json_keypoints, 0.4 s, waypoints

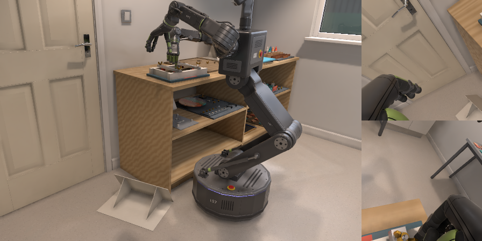R 414 102 915, 0 0 -100, -51 86 0, 0, tips 21 44 80, 16 54 126, 6 44 75, -10 41 66, -22 39 60. L 283 432 1056, 0 0 -100, -100 0 0, 96, tips 15 12 123, 21 -106 124, 4 -106 125, -13 -107 122, -28 -104 102. Base. Camera -586 1580 1254, 50 -78 -37, -83 -55 3
{"right": {"points": [414.8, 102.0, 1034.6, 419.3, 93.1, 914.6, 409.1, 110.3, 914.6], "thumb": [20.7, 44.2, 80.2], "index": [16.2, 54.0, 126.0], "middle": [6.1, 43.8, 74.6], "ring": [-9.6, 40.5, 66.0], "little": [-22.3, 38.9, 59.7]}, "left": {"points": [283.4, 431.9, 1176.4, 225.2, 432.4, 1056.6, 341.2, 432.3, 1056.3], "thumb": [15.1, 12.0, 123.1], "index": [21.1, -105.7, 124.2], "middle": [4.0, -106.2, 125.3], "ring": [-12.5, -106.9, 121.5], "little": [-28.1, -104.4, 102.2]}, "base": [0.0, 0.0, 0.000]}

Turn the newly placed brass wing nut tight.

{"right": {"points": [414.7, 102.1, 1064.4, 419.4, 93.3, 944.4, 409.1, 110.5, 944.4], "thumb": [20.6, 44.2, 80.2], "index": [17.4, 45.8, 123.7], "ring": [-9.7, 39.8, 66.6], "little": [-21.7, 38.6, 59.6]}, "left": {"points": [282.7, 432.8, 1176.7, 224.4, 432.5, 1056.8, 340.4, 432.4, 1056.5]}}
